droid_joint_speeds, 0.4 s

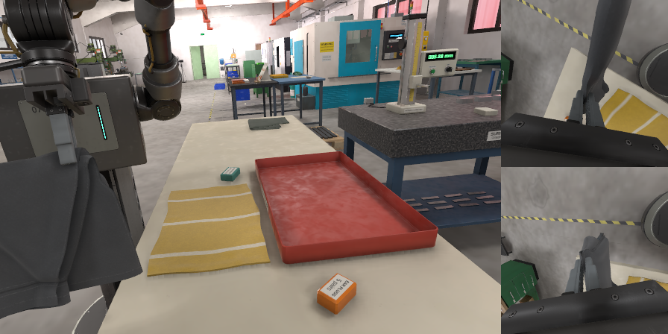R joints 136 15 -115 94 -71 24 78, 581 -140 320, 34 0 -94, -94 0 -34, 6. L joints 143 4 -127 92 -55 31 -93, 580 81 319, 34 0 -94, -94 0 -34, 7. Torso joints 644. Base. Camera 1080 204 444, -89 29 -35, 34 94 -7

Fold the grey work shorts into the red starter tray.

[0.00, -0.01, 0.00, -0.01, 0.00, 0.00, 0.00, 0.96, 0.00, 0.00, 0.00, 0.00, 0.00, 0.00, 0.00, 0.96, 0.000, 0.013, 0.001, 0.201]
